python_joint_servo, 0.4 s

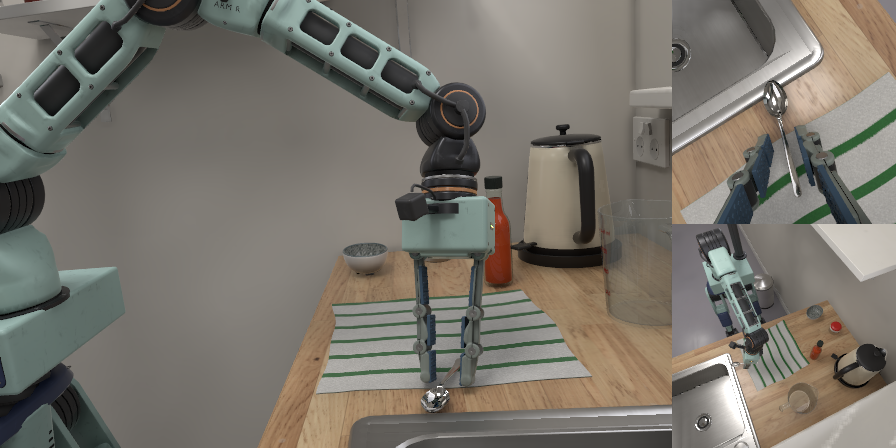R joints 0 48 4 79 -24 62 -58, 594 -67 936, -9 -32 -94, -96 29 0, 30. Torso joints 389. Camera 571 -672 1225, -14 97 -20, 99 12 -11
arm.servo_j([0.003, 0.835, 0.063, 1.373, -0.416, 1.088, -1.013])
arm.gripper.move(0.030)
torso.move(0.389)

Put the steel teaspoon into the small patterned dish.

arm.servo_j([0.003, 0.830, 0.064, 1.374, -0.416, 1.092, -1.015])
arm.gripper.move(0.000)
